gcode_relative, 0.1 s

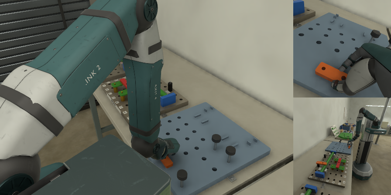R 176 -447 889, 39 -9 -92, -32 -94 -5, 11, tips 15 29 124, 16 67 125, 6 44 67. Base. Camera -231 -10 1529, 62 -57 -54, -71 -71 -6

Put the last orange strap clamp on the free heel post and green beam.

G91 G1 X0.1 Y0.2 Z1.1 A0.0 B0.0 C0.0 S0.0
M100 (thumb) -0.1 -4.0 1.5
M100 (index) -0.1 4.0 1.5
M100 (middle) 0.0 0.0 -1.0
